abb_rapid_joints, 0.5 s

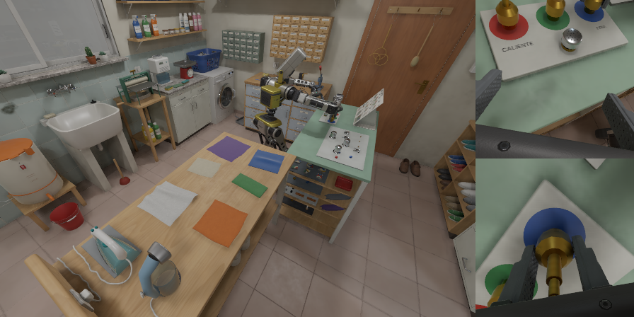R joints 69 72 -71 100 -97 90 130, 421 -388 898, 0 0 -100, -97 23 0, 38. L joints 84 5 -92 56 -49 54 116, 519 -142 952, -11 -77 -63, -99 14 0, 110. Torso joints 389. Base. Camera -1332 -1322 1797, 44 64 -63, 83 -56 1
T_ROB_R: MoveAbsJ [69.2,72.0,-71.4,99.8,-96.6,89.9,129.9], vmax, fine, tool0;
T_ROB_R: g_MoveTo 37.6;
T_ROB_L: MoveAbsJ [83.9,5.0,-91.6,55.7,-49.3,54.4,115.9], vmax, fine, tool0;
T_ROB_L: g_MoveTo 110.0;
Set_torso [389.3];
Set_base [0.0,0.0,0.0];

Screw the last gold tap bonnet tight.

T_ROB_R: MoveAbsJ [69.0,72.1,-71.4,99.6,-96.7,89.7,131.1], vmax, fine, tool0;
T_ROB_R: g_MoveTo 27.7;
Set_base [-0.1,0.0,0.0];
